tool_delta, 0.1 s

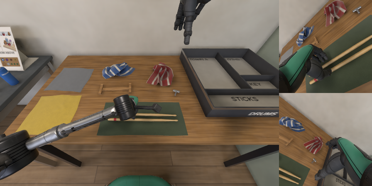R 138 139 391, 0 100 0, 0 0 100, 96, tips 15 -12 123, 21 106 124, 4 106 125, -13 107 122, -28 104 102. L -26 473 298, 0 100 0, -3 0 -100, 32, tips 15 -23 124, 21 -70 125, 4 -70 126, -13 -71 122, -28 -73 109. Base. Head 0 43. Camera 535, 0 74 67, 100 0 0

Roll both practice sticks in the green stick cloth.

R500500500 L482517500500499498501t500500500i500500500m500500500r500500500l500500500 B500500500
